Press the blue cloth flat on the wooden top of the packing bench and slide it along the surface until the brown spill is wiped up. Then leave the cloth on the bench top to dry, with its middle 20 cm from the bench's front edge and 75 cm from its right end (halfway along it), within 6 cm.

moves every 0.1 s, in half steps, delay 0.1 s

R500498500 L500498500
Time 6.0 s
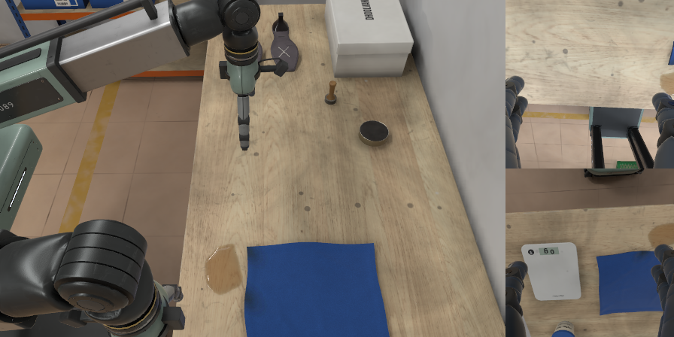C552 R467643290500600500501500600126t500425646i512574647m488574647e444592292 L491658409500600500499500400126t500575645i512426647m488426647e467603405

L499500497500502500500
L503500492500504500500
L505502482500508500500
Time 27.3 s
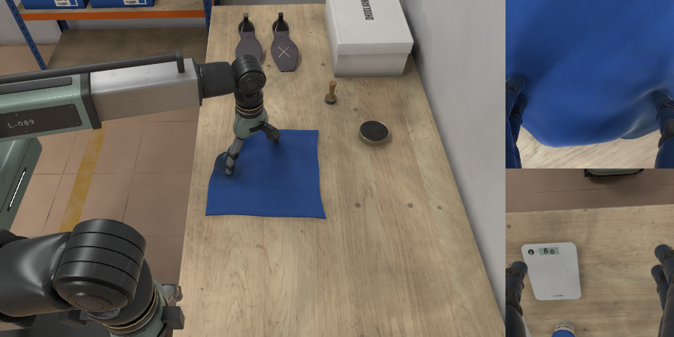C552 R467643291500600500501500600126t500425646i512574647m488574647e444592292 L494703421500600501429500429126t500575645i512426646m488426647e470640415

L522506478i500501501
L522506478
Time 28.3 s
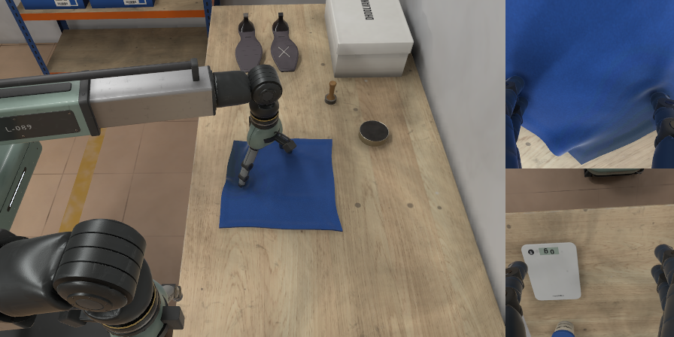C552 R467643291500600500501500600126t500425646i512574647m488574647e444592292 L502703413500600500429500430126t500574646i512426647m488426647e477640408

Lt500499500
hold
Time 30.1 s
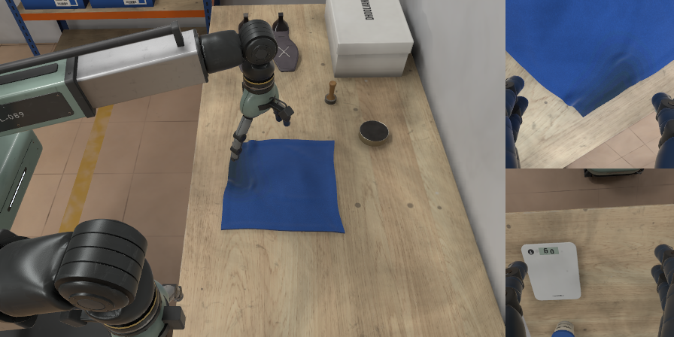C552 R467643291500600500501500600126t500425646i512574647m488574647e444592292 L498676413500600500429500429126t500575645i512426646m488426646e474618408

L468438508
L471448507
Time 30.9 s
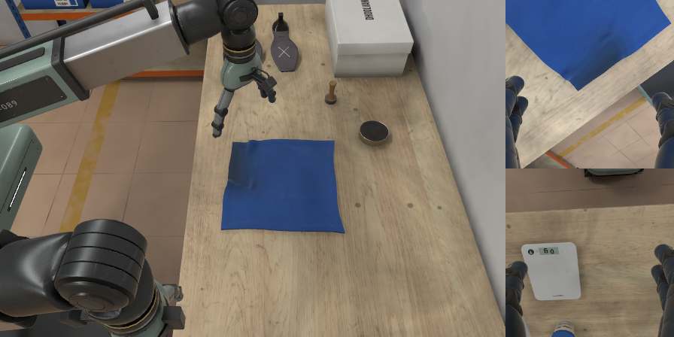C552 R467643291500600500501500600126t500425646i512574647m488574647e444592292 L490662415500600500429500429126t500575645i512426646m488426646e466606410

L500498500
hold
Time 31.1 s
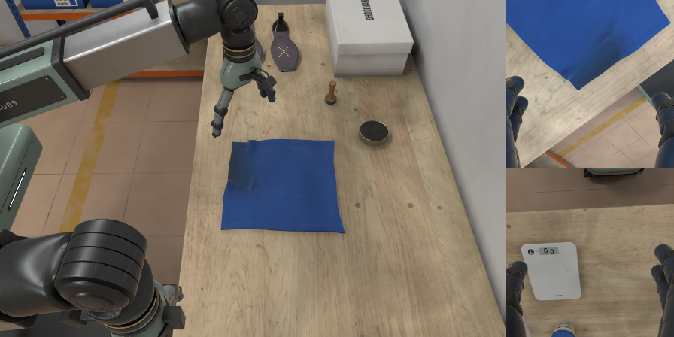C552 R467643291500600500501500600126t500425646i512574647m488574647e444592292 L490661415500600500429500429126t500575645i512426646m488426646e466606410

hold
hold
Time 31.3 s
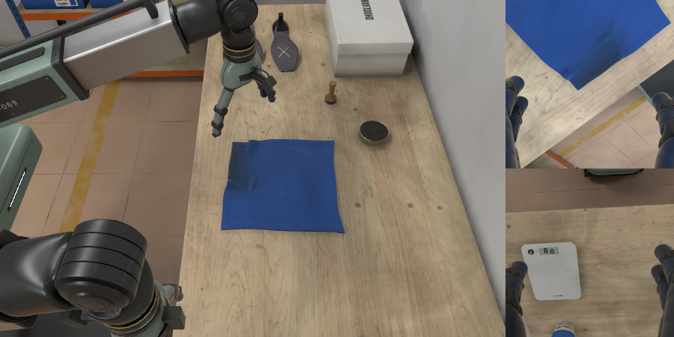C552 R467643291500600500501500600126t500425646i512574647m488574647e444592292 L490661415500600500429500429126t500575645i512426646m488426646e466606410

hold
hold
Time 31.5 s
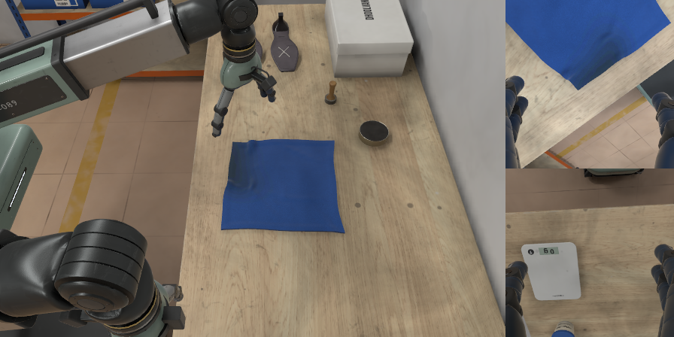C552 R467643291500600500501500600126t500425646i512574647m488574647e444592292 L490661415500600500429500429126t500575645i512426646m488426646e466606410

hold
hold
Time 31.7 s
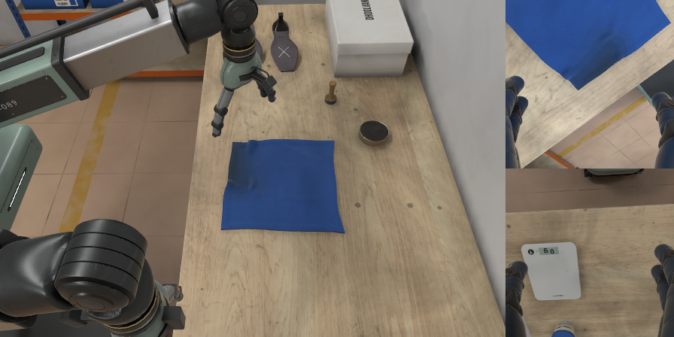C552 R467643291500600500501500600126t500425646i512574647m488574647e444592292 L490661415500600500429500429126t500575645i512426646m488426646e466606410

hold
hold
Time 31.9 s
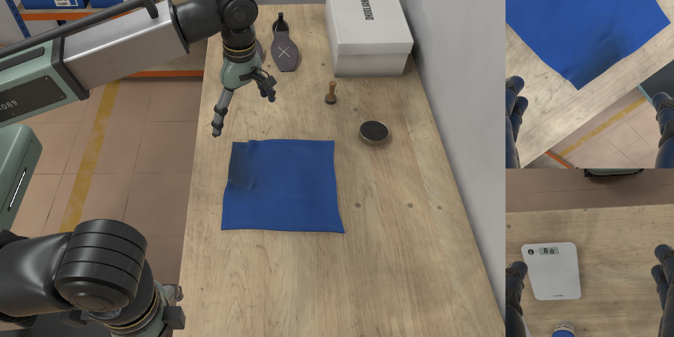C552 R467643291500600500501500600126t500425646i512574647m488574647e444592292 L490661415500600500429500429126t500575645i512426646m488426646e466606410

hold
hold
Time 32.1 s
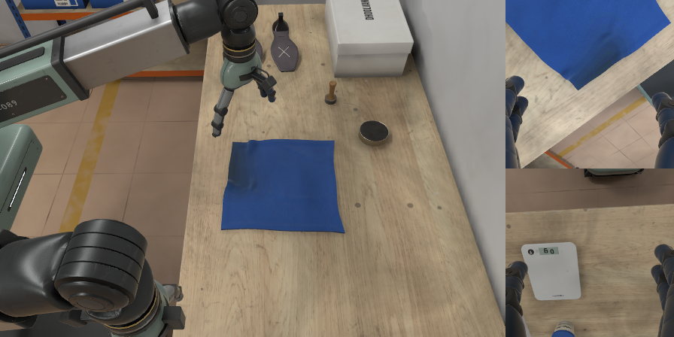C552 R467643291500600500501500600126t500425646i512574647m488574647e444592292 L490661415500600500429500429126t500575645i512426646m488426646e466606410

hold
hold
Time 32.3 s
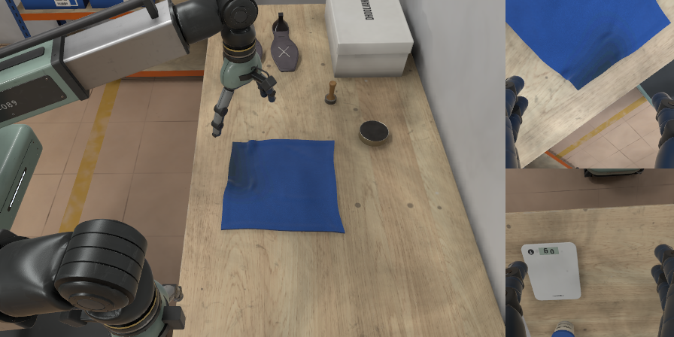C552 R467643291500600500501500600126t500425646i512574647m488574647e444592292 L490661415500600500429500429126t500575645i512426646m488426646e466606410

hold
hold
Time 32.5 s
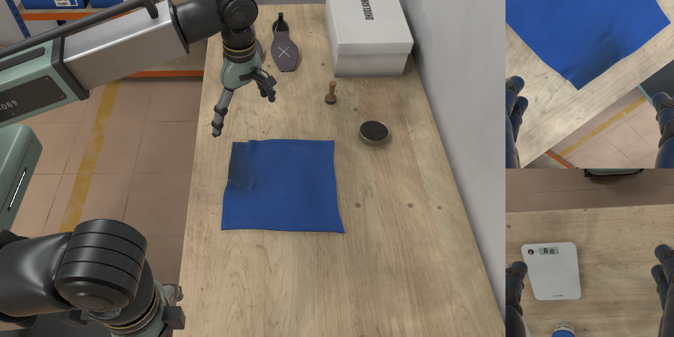C552 R467643291500600500501500600126t500425646i512574647m488574647e444592292 L490661415500600500429500429126t500575645i512426646m488426646e466606410

done
